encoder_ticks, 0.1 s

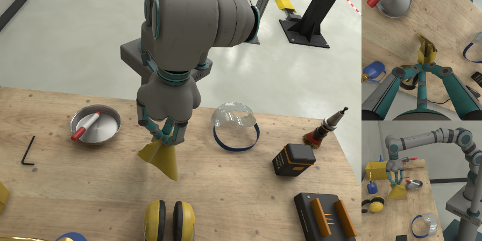R joints -55 19 9 69 0 82 -81, 421 455 197, 0 0 -100, -72 69 0, 2, tips 0 -9 180, 10 6 180, -10 7 179. Camera 666 662 654, -52 -36 -78, -70 70 15
1421,2265,2152,2838,2046,2986,1125,2,0,-9,180,10,6,180,-10,7,179

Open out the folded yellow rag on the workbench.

1391,2278,2126,2795,2048,3047,1160,24,0,18,163,-22,-13,153,20,-11,155
